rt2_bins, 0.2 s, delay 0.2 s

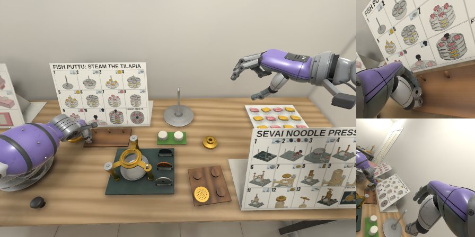R 449 -183 362, 32 38 -87, 56 66 50, 60, tips 15 10 124, 24 85 125, 7 85 125, -10 40 66. L 517 406 25, 0 0 -100, -87 -49 0, 21, tips 15 -28 124, 24 -64 125, 6 -62 125, -10 -40 60. Base. Head 0 48. Camera 98 0 621, 67 0 -74, 0 -100 0

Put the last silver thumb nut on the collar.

0 128 128 128 128 128 128 97 128 128 128 128 128 128 128 128 128 128 128 128 126 124 146 128 129 123 239 128 128 128 128 128 128 128 128 128 128 128 128 128 128 128 128 128
